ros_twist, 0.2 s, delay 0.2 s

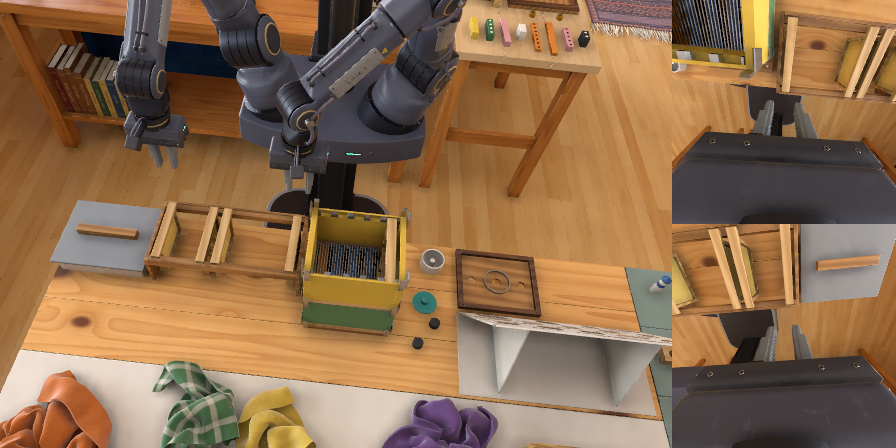R 329 -340 244, 0 0 -100, 0 -100 0, 23. L 356 -51 242, 0 0 -100, 0 -100 0, 29. Camera 1058 41 1122, -57 -1 -82, -9 99 6

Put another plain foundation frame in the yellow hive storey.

right_twist: {linear: {x: 0.002, y: 0.000, z: 0.000}, angular: {x: 0.00, y: 0.00, z: 0.00}}
right_gripper: {position: 0.023}
left_twist: {linear: {x: 0.004, y: -0.004, z: -0.192}, angular: {x: 0.00, y: 0.00, z: 0.00}}
left_gripper: {position: 0.029}
